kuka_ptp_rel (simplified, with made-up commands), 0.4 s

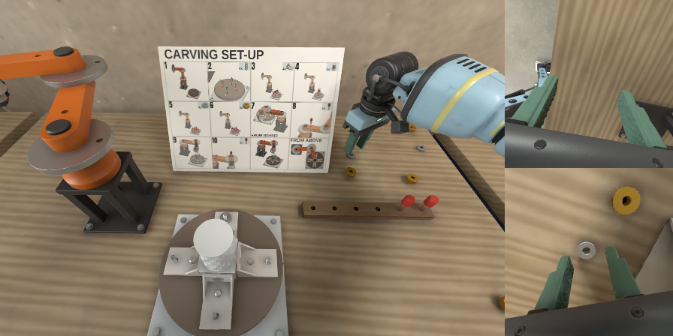R joints 114 33 -87 63 -95 87 1, 646 -283 42, -1 0 -100, -48 88 0, 38. L joints 106 113 -56 133 -72 101 -68, 261 480 207, 1 1 -100, 100 -2 1, 68. Torso joints 354. Base. Head 0 50. Camera 209 0 470, 64 0 -77, 0 -100 0

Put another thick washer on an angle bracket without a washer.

R: PTP_REL {A1 -2.47, A2 -0.64, A3 -0.46, A4 -1.87, A5 -1.04, A6 -2.98, A7 -2.48}
